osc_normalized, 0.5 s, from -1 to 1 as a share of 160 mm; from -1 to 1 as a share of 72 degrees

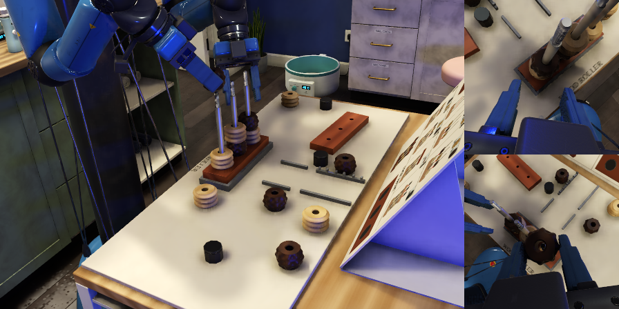R 494 -73 229, 27 56 -78, 91 -42 2, 44. L 427 73 120, 44 -31 -84, -57 -82 0, 52. Base. Camera 1149 -620 559, -64 58 -50, 70 71 -7

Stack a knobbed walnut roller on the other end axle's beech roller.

[0.005, 0.008, -0.068, 0.000, 0.000, 0.000, 0.28, 0.000, 0.000, 0.000, 0.000, 0.000, 0.000, -0.10, 0.000, 0.000, 0.000]
